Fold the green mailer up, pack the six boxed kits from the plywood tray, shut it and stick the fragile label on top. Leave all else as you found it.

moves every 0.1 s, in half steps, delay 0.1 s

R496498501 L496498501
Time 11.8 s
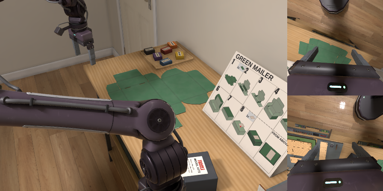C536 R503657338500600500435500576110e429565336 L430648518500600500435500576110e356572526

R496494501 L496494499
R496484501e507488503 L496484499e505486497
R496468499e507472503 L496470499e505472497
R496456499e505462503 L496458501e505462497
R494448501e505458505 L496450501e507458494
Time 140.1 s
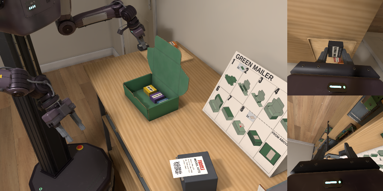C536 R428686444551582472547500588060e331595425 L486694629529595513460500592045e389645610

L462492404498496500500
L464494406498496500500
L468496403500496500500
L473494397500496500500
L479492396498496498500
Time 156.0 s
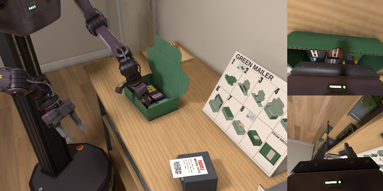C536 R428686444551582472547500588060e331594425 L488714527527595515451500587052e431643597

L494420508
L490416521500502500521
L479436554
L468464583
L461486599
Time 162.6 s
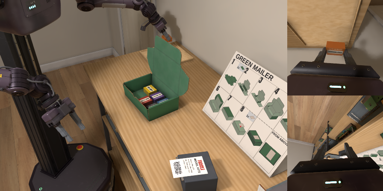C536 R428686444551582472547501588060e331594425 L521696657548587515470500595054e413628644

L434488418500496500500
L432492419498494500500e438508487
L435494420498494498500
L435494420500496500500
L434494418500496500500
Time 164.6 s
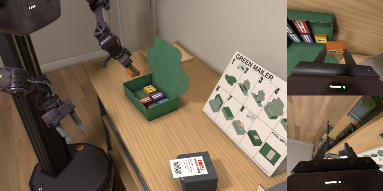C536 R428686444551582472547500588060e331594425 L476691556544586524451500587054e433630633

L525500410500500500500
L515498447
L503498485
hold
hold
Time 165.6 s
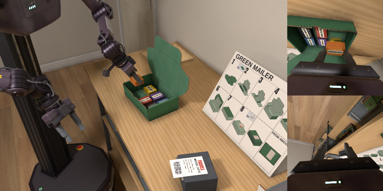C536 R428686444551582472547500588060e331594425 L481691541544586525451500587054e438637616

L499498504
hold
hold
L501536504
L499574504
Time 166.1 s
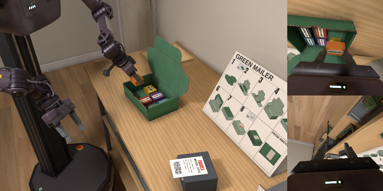C536 R428686444551582472547500588060e331594425 L481692541544586524451500587054e438637616

L499580504
L500568502
L498554500498500500500
L496540501498500500514
L497520503498500500507
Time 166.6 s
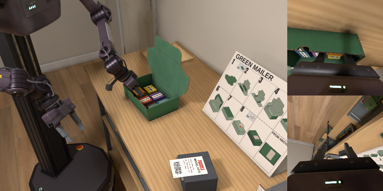C536 R428686444551582472547500588060e331594425 L481711541544586525451500587054e436638613

hold
hold
hold
hold
L500494502
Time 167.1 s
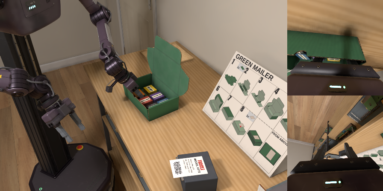C536 R428686444551582472547500588060e331594425 L481713542544587524451500587061e435639612

L498470502
L498442502500502500483
L496420509500506498500
L494414520502512498500
L497438531502522498500
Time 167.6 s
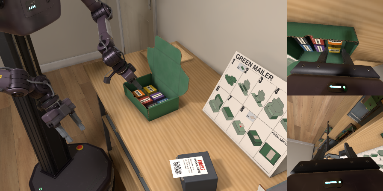C536 R428686444551582472547500588060e331594425 L480697543546586522455501590044e437636619

L498466537500530498500
L497480540500534498500
L494486538501536496500
L492490539501536496500
L492492539501534496500
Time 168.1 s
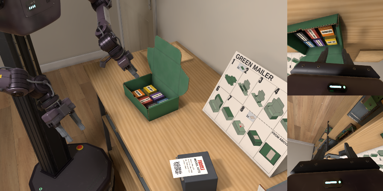C536 R428686444551582472547500588060e331594425 L479691554553585506487501599044e435626637

L492488539499534496500e491448561
L492486539500536498500e493440561
L492490539500536498500e502432553
L494492536499534496500e510424545
L492494537501534496500
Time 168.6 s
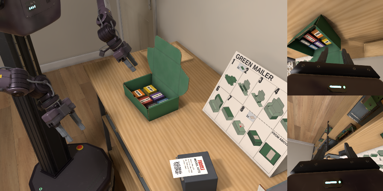C536 R428686444551582472547500588060e331595425 L478688563554583489517501598044e434612651

L490494539502534498500
L492494539500534498500
L494494536499532496500
L497496521500520498500
hold
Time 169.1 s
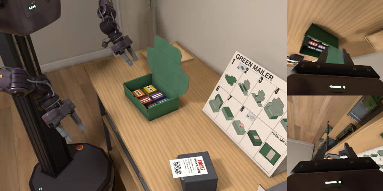C536 R428686444551582472547501588060e331595425 L476686573551582473547500588044e439588659

L500498500
hold
hold
hold
L496498501
hold
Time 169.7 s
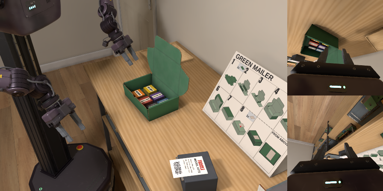C536 R428686444551582472547500588060e331595425 L476686573550582472548500588044e440586659

hold
hold
B500499502
B501495509
B503489518
B504483527
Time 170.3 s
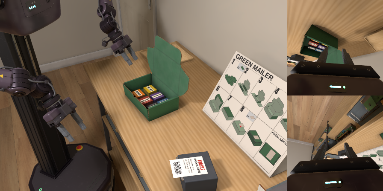C536 R431685445551582474545501589060e334595422 L475686574551582474545500589044e436586659

B506478536
B507473545
B509468552
B510465559
B511462565
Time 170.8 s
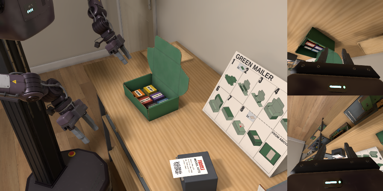C536 R444686442555582482530501595060e350595408 L467686577555582482531500595044e419586656

B512458570
B513456573
B514455576
L498498498 B514454578
B514453579
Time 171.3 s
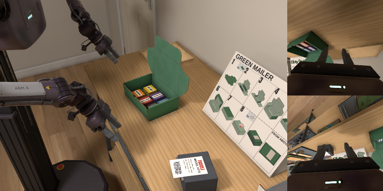C536 R468686445558582498502500600060e386595386 L453686581557582498503500600044e385586643

B514453578
B514454576
B514456574
B513459570
B511462565
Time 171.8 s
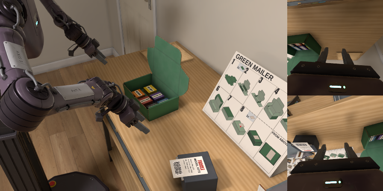C536 R494686456555582517470500596060e440595373 L436686580555582517471500596044e349586614

B510465559
B509469552
B507473545
B505478536
B504483528
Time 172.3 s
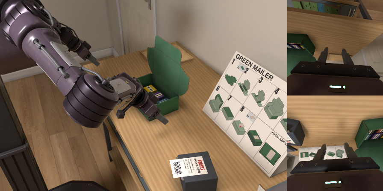C536 R507686465551582526454500589060e466595374 L427686577551582526454500589044e336586597

B503489519
B501495509
hold
hold
hold
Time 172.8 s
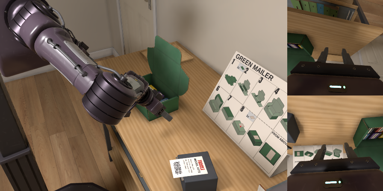C536 R509686468550582529450500586060e475594376 L425686576550582529450500587044e332586590

hold
hold
R506496507495486503484 L520494498501514506500
R512492518489472505500 L537490500501530512500
R517490521489466505500 L539488501501534514500
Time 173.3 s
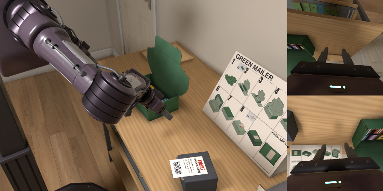C536 R510685470547583530443502582060e475594376 L428685576550583525457498590044e333586590

R517490519489466507500 L537488502501532514500
R513490520487468507500 L537490500501532514500
R512490518487468505500 L541490499501534514500
R512490518487468505500 L543490500501534514500
R512490516487468507500 L541490501501534514500
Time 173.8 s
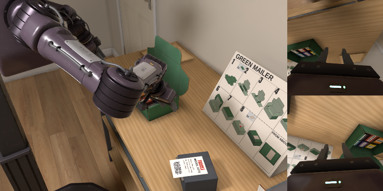C536 R515683475532589532420507559044e480595381 L440683577544589511489493599044e337596590

R510488518487468507500 L539490499501534514500
R512490518489468505500 L539490499501534514500
R514490517489466505500 L537490500501532514500
R514488517487466505500 L537490500501532514500
R514488517487468505500 L539488499501534514500e579518505
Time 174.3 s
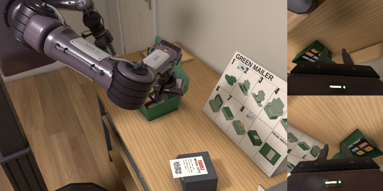C536 R519680481515595529404508527044e487597392 L452680577532595498525493597044e357611589

R514488517487468507500 L541488499503534514500e584498510
R512488518487468507500 L539488501503532512500e585484512
R512488518489468505500 L538490504501532512500e585476512
R512488516489468505500e525490558 L536488504501534514500e586470507
R513488513487468505500e524484562 L536484504501534514500e587464503
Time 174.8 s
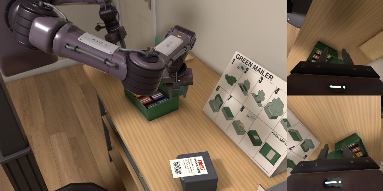C536 R523678486503598521400504498044e492596403 L463678578519598492553497585044e374608592

R513486513487468505500e523478567 L538484504501532514500e588458499
R512486516487468505500e522472569 L538488506503532514500e588458490
R516484515487468505500e521466573 L538488506503534512500e589454484
R516486515487468507500e516464578 L538488504501534512500e591448477
R516486515489468505500e510466582 L536488506501532514500e593446467
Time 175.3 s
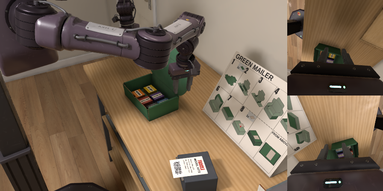C536 R528674491492599507407495464044e499587423 L475674580501599489579506561044e402593590

R513488513489470505500e504470579 L534488507503530512500e589452457
R508492506492482502500e500482555 L519490504503518505500e557470471
R500494500498494500500 L504494499502506502500e523492485
hold
R494498499
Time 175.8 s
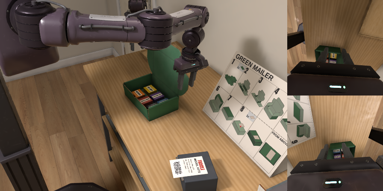C536 R531672493489599500413490451044e500583433 L481672581494599491587510548044e413587585

hold
hold
hold
hold
R496498499
